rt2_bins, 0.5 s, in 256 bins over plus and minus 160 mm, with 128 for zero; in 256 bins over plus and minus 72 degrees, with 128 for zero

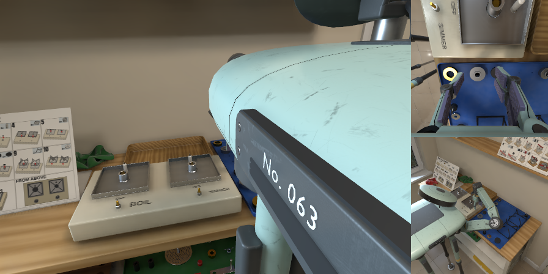R 522 54 136, 1 1 -100, 100 4 1, 64. Base. Camera -74 233 443, 91 -13 -39, -15 -99 -4

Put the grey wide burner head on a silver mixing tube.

0 124 103 78 128 128 128 120 128 128 128
